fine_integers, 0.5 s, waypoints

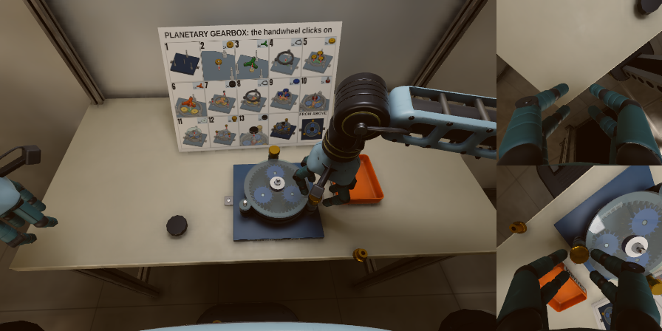R 363 -154 96, -1 0 -100, 55 84 0, 31, tips 19 -24 131, 19 24 131, -19 24 131, -19 -23 131. L 290 370 134, 0 0 -100, -65 -76 0, 28, tips 19 22 131, 19 -23 131, -19 -22 131, -19 21 131. Base. Head -1 56. Camera 124 -1 537, 56 -1 -83, -2 -100 0
36283,-15440,9626,-8964,-30053,26,3132,1878,-2371,13061,1857,2382,13117,-1857,2365,13113,-1857,-2320,13129,28952,37027,13422,29420,-10945,-3,2805,1862,2154,13060,1857,-2271,13145,-1857,-2179,13079,-1857,2146,13106,0,0,0,-223,9697

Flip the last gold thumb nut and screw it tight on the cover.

36376,-15109,9661,-6468,-30749,11,3162,1878,-2357,13059,1857,2414,13111,-1857,2306,13129,-1857,-2286,13109,28925,37041,13418,29414,-10941,-3,2827,1862,2231,13061,1857,-2277,13140,-1857,-2204,13086,-1857,2153,13101,7,10,-3,-217,9695
